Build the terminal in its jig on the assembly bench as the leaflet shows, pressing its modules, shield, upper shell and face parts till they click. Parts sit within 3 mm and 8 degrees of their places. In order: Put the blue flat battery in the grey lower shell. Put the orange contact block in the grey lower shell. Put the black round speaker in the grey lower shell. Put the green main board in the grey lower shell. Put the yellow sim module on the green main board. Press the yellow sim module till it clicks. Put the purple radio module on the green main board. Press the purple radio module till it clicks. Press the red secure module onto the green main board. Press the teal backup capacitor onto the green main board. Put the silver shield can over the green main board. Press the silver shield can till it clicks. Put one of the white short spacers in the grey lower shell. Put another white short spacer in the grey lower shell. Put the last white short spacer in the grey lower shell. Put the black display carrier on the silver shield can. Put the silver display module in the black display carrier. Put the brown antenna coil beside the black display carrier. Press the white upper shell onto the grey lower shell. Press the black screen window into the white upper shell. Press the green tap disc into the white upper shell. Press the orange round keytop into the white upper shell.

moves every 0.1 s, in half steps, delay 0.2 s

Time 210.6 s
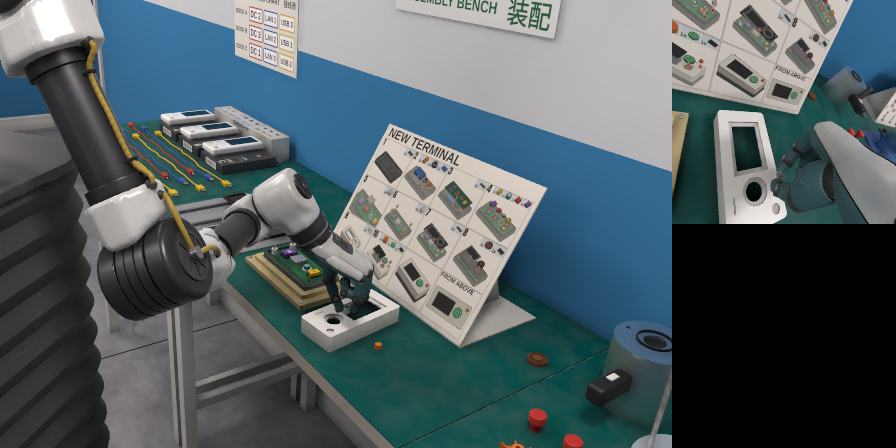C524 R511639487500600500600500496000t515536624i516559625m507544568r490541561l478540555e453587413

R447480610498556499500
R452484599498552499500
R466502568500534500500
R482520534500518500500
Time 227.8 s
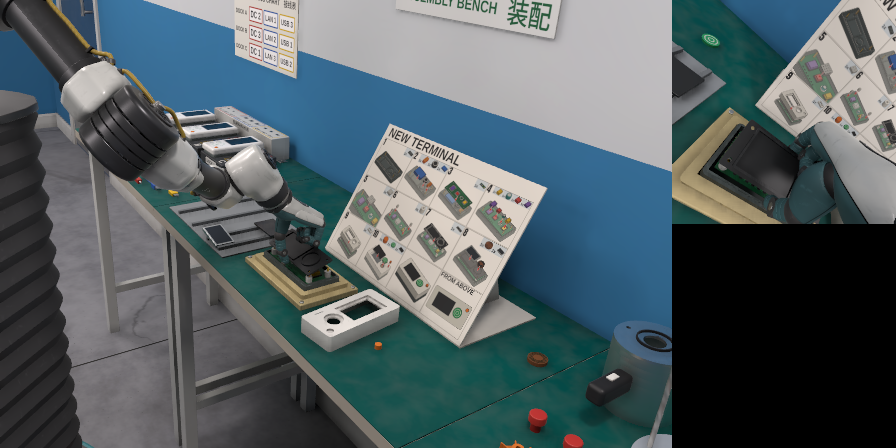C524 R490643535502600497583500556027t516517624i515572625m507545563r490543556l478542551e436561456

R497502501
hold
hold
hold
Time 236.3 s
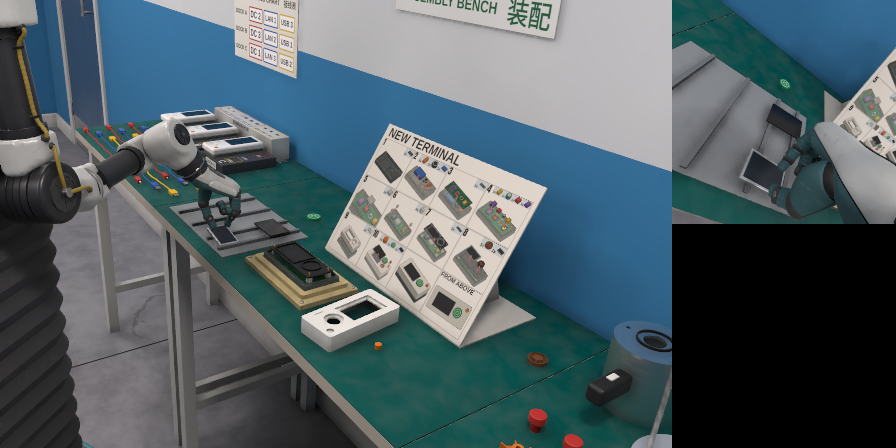C524 R445643568500600500589500546007t515530624i515562625m507544574r490540566l479539560e390595483

Rt500506500i501493500
Ri501494500
R499500502504496502500t500489500i499511499
R505506504512492508500t500475500i499523500
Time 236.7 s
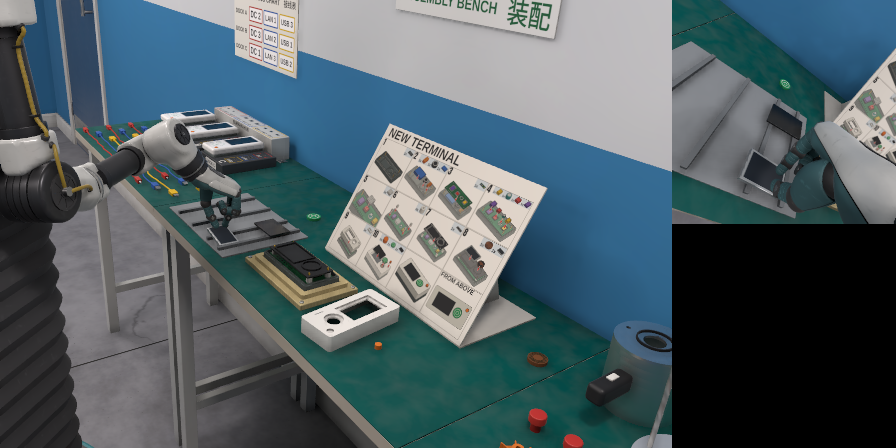C524 R446643568500600500589500546000t515537625i516556626m507544575r490540566l479539560e391595483

R512512503519488511500t500475500i499526500
R514516502521486512500i499518499
R512516503517488510500
R503518503510492507500
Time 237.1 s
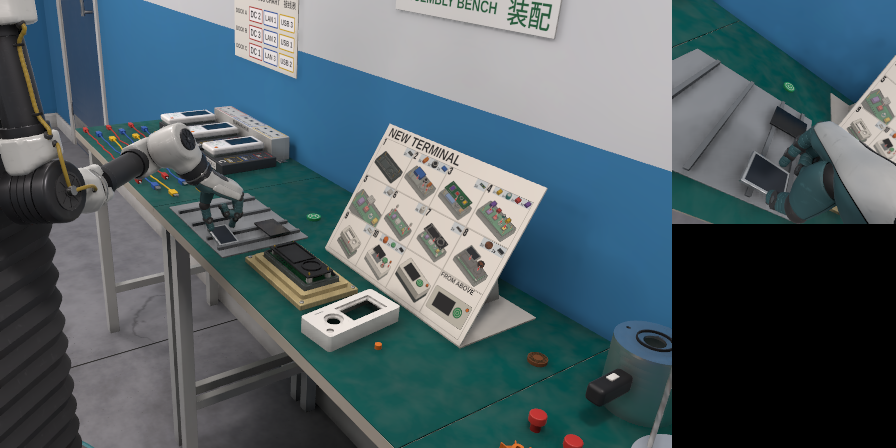C524 R447644569496600507586500551026t515518625i515574626m507544575r490540566l479539560e395594479

R497518505
R496516505
R496510505
R497506501
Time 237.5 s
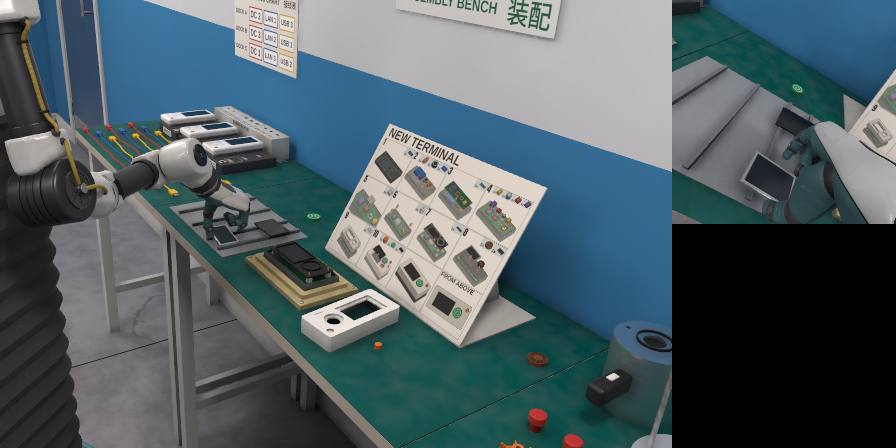C524 R448649570490598515583500556036t515512625i515582625m507544575r490540566l479539560e399592476

R499502502t500507499i500495500
R499502502
Rt500506500i500495500
Rt500504500i500495500
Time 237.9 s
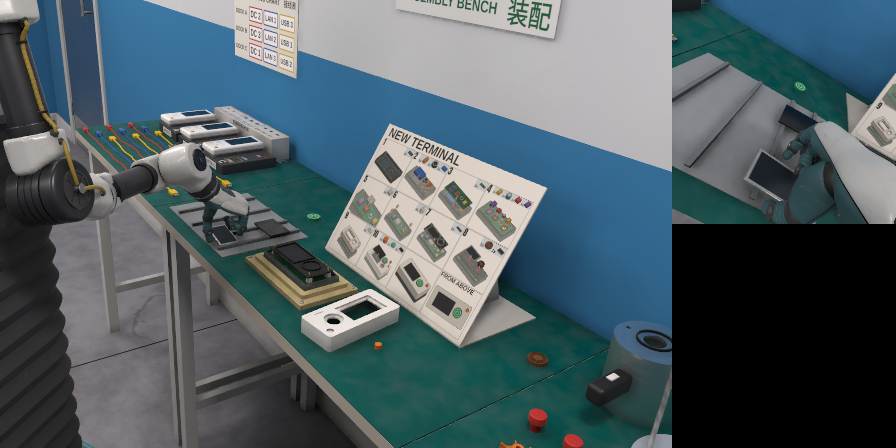C524 R448651570490598515583500556034t515513625i515581625m507544575r490540566l479539560e398592477

Ri500495500
Rt500499500i501500500
Rt500503500i501496500m500500499
Rt500509499i501492499m500500497r500500497l500500498
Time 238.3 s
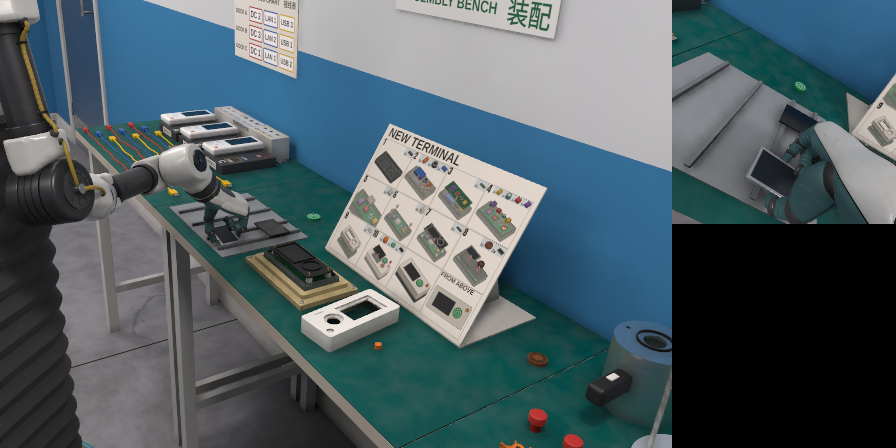C524 R448651570490598515583500556026t515519624i515575625m507544575r490540566l479539560e398593477

R498492499t501512498i501489498l501500497
R501484498m500500497r500500497
R501466498t501512498i501488498m500500497r500500497l501501497
R504450495m500500497r500500497
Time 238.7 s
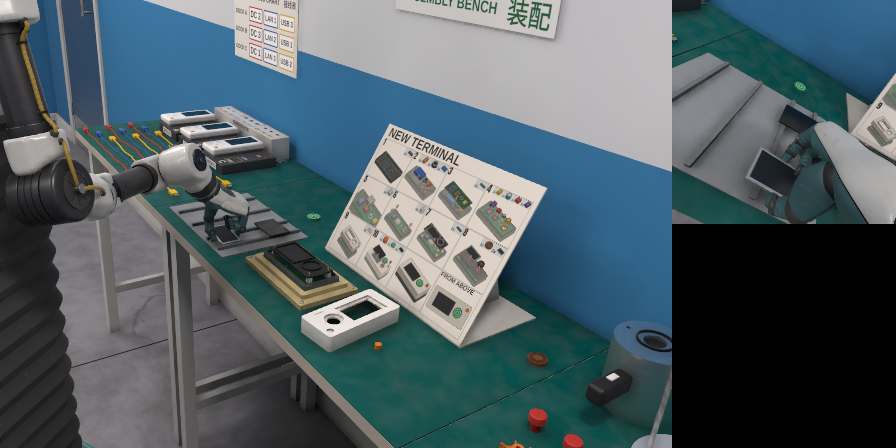C524 R448650570490598515583500556024t515520624i515574625m507544572r490540563l479539557e398593477

R531448475497500497500m500500497l500500498
R562456451492500494500m500500497r500500497l500500498
R584466433490500493500
R591474427489500495500m500500497r500501497l500501498
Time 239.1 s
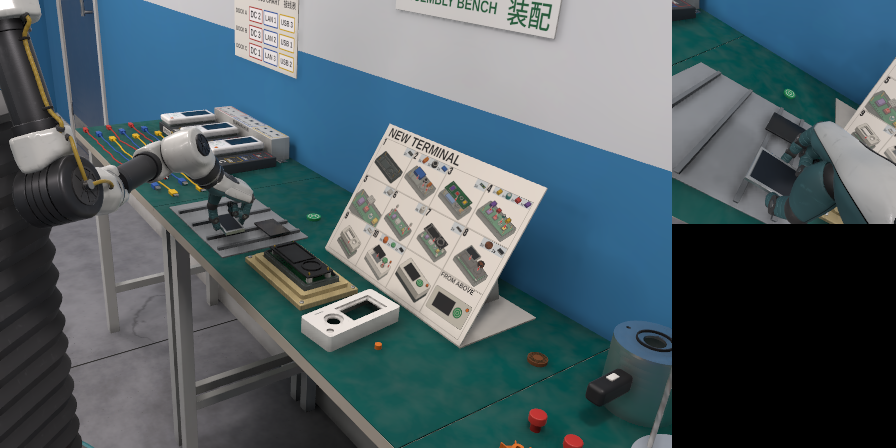C524 R452641566491599514583499556024t515520624i515574625m507544568r490540560l479539555e403590473

R593478426489500495500
R592480428488500492500m500500497l500501498
R590480429488500492500
R583482435490500493500m500501498r499501499l500501499
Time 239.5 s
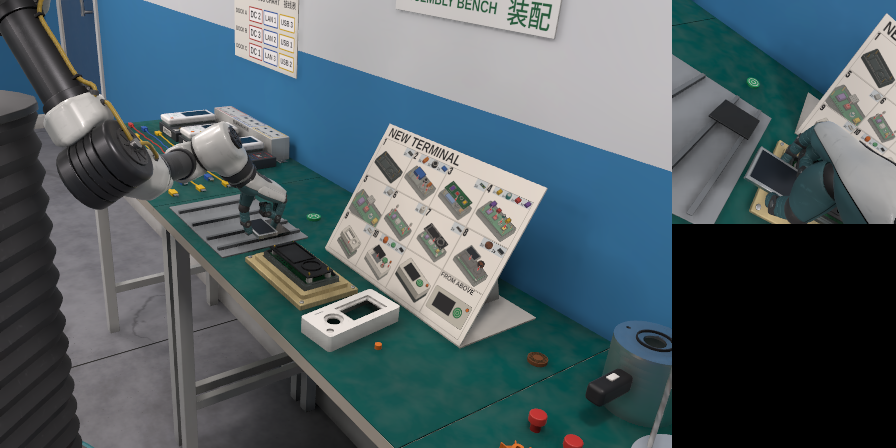C524 R472637551495600506583500556024t515520624i515574625m507544565r490541557l479540552e426574460

R558500454494500495500
R531520475495500496500
R509520491r500502499
hold
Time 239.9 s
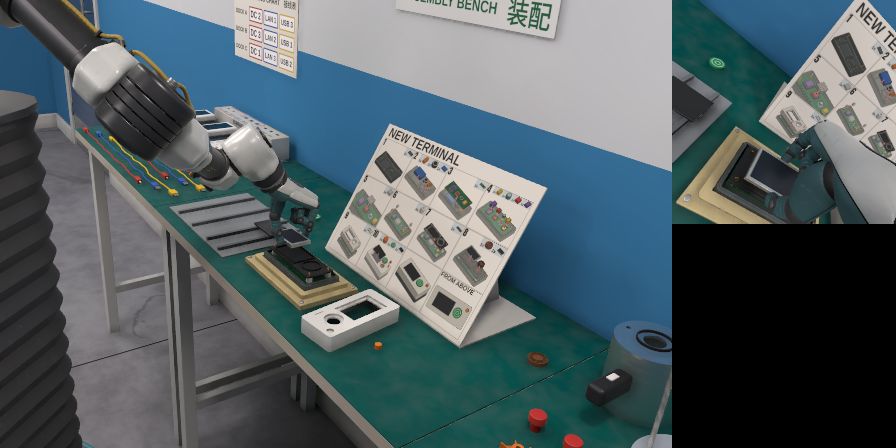C524 R487636539499600501583500556025t515520624i515574625m507545563r490542556l478541551e441554455

hold
hold
R500504504
R502510505
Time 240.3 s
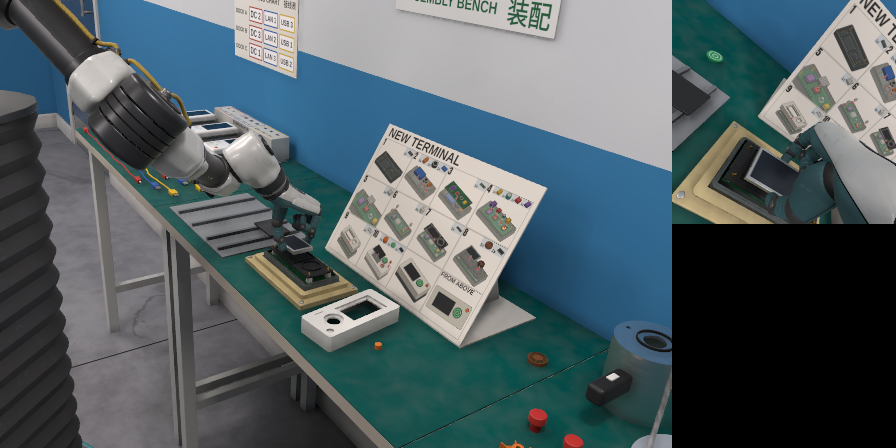C524 R487638538500600500583500556025t515520624i515574625m507545563r490543556l478542551e439557456

R500512504
R498508504
hold
hold
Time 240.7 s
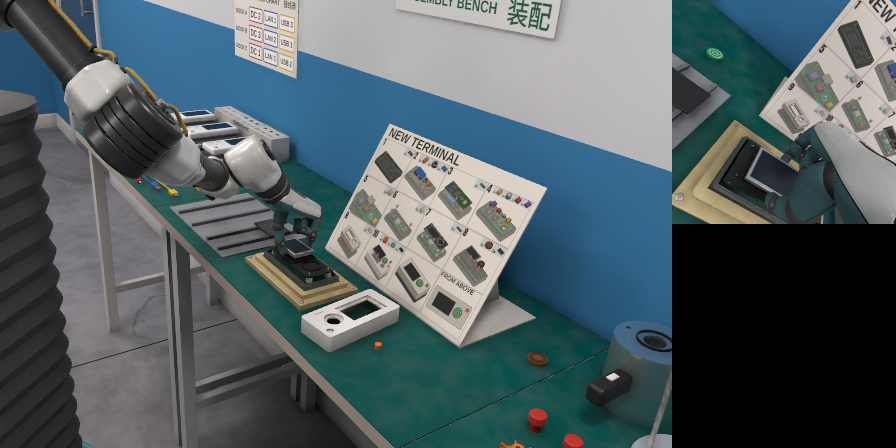C524 R488640539500600500583500556025t515520624i515574625m507545563r490543556l478542551e437561457

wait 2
R498498499
R498500499
hold
R499500502
hold
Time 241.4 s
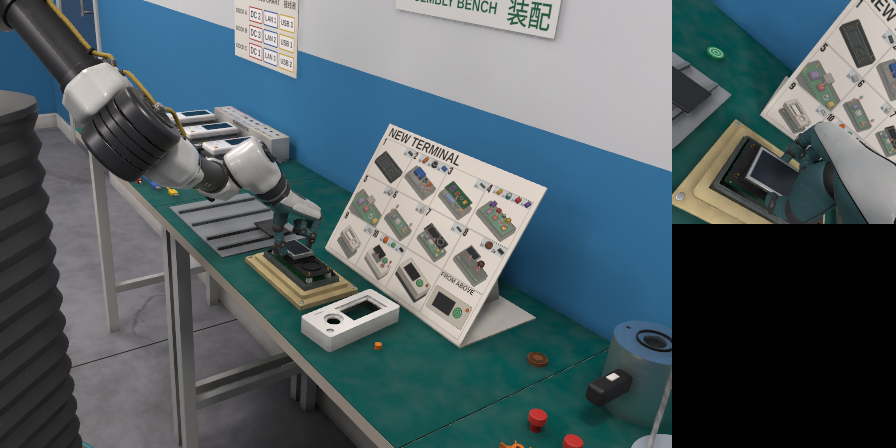C524 R488641539500600500583500556025t515520624i515574625m507545563r490543556l478542551e436562457

hold
Rt500511498i501489498
hold
R497498501t501514497i502486497r500499501
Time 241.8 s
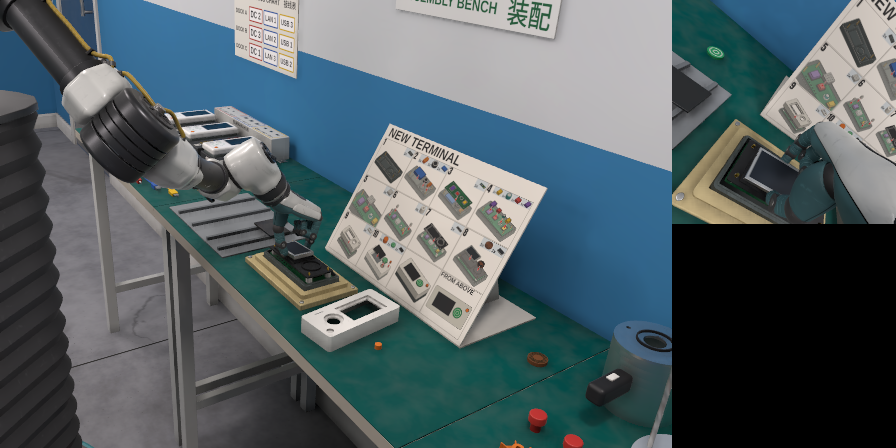C524 R488641539500600500583500556021t515522624i515571625m507545563r490544555l478542551e436562457

Rt502524494i503477494m500500501
R497498503t502522495i503479495
R497496503t501508499i501493499m500500501r500501500
Rt500499500i500501500m500500499r500501499
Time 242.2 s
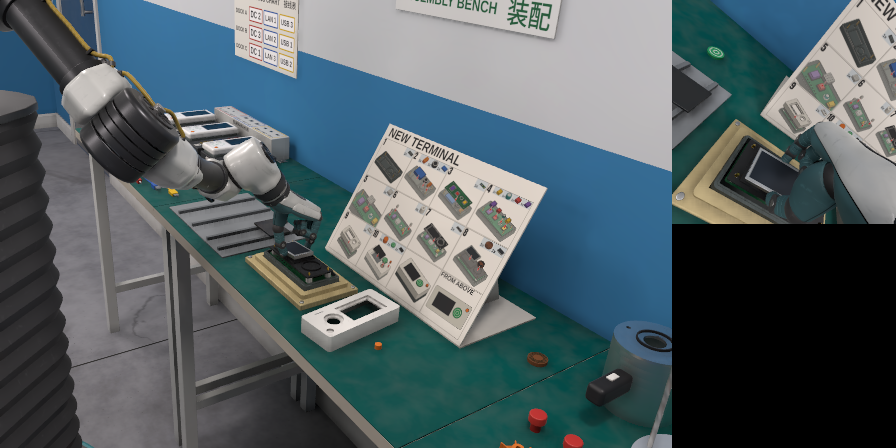C524 R488641539500600500583500556023t515521624i515572625m507545563r490543556l478542551e436562457

R499494502t500497500i500502500m500500499
R499492502t500496500i500504500
R499478502t500494500i500506500m500499505r500498503l500499501
R499466502m500499506r500499503l501498505
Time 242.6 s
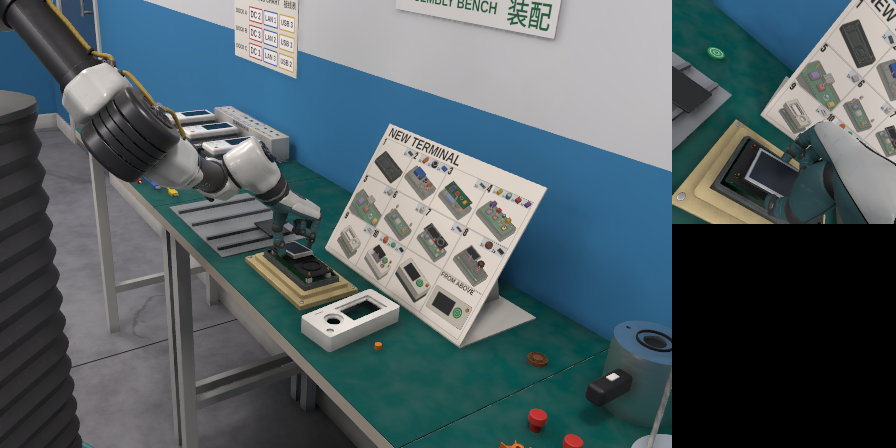C524 R488641539500600500583500556028t515518625i515575626m507545563r490544556l478542551e436562457

R499472502t500498500i500503500m500500506r500498507l500499504
R497486501m499500506r500499503l500499503
R497496501m499500505r500497504l500500502
Rm500499504r500498503
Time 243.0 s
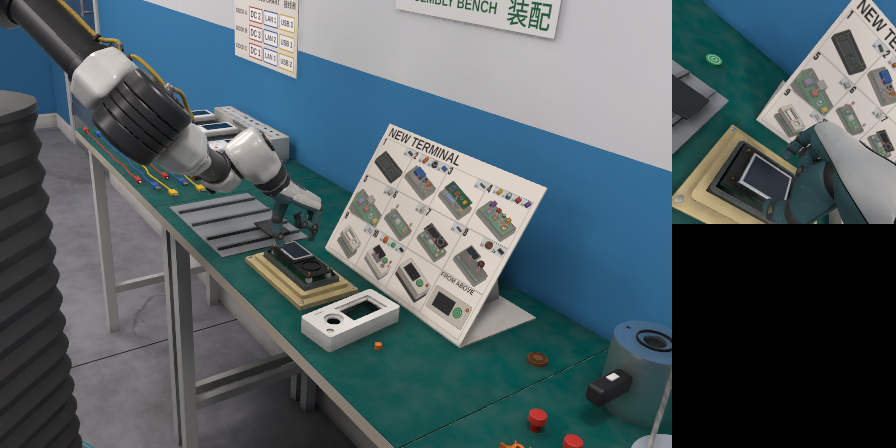C524 R488636539500600500583500556034t515513625i515580626m507544569r490541561l478540555e441555456

Rm500500502r500499503l500500502
Rt500499500i500501500
Rt500494501i500507501
Rt500485501i500516501r500500501
Rt500479499i500520499l501500501
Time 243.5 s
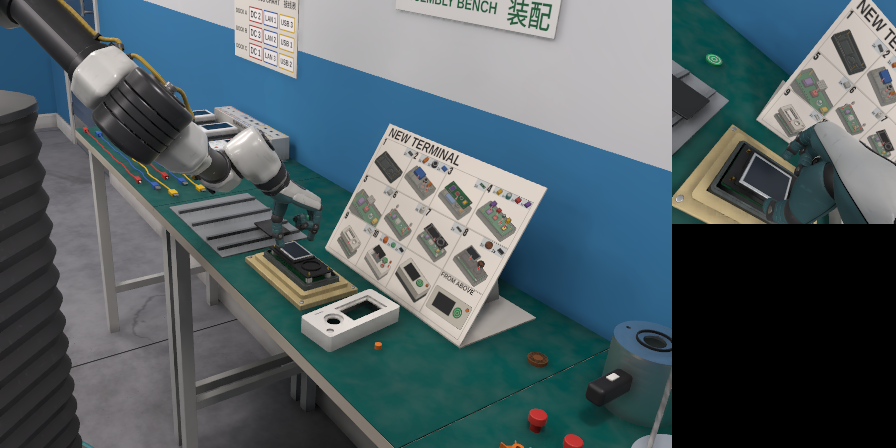C524 R488636539500600500583500556034t515513625i515581626m506544574r490539564l478540558e441555456

Rt501481497i501517497r500501501
Rl501500501
Rt500495499l500500501
hold
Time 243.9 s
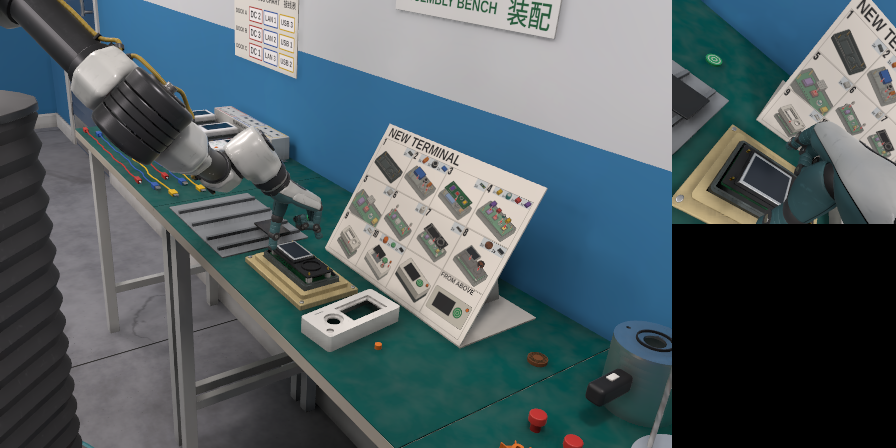C524 R488636539500600500583500556065t515493624i515602625m506544574r490540565l479540558e441555456

hold
hold
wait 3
B497502500
B490509500
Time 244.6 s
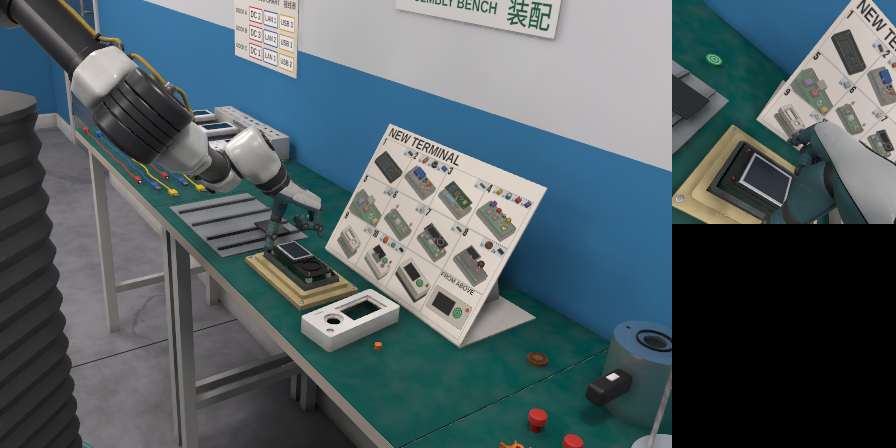C524 R488636539500600500583500556072t515488623i515606624m506544574r490540566l478540559e441555456

B480518500
B470525499
B464531499
B462533499
